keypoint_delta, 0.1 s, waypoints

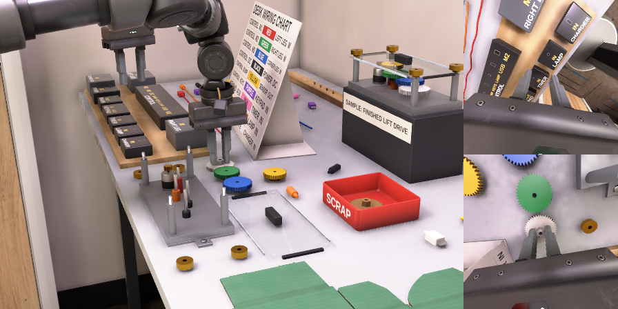R -40 450 1199, 0 100 0, -95 0 -32, 16. L -240 318 1390, 0 100 0, -81 0 -59, 35. Base. Camera 1272, -1 35 94, 100 3 0

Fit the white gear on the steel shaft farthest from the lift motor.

R500500500494501497506501502 L500500500 B500500499
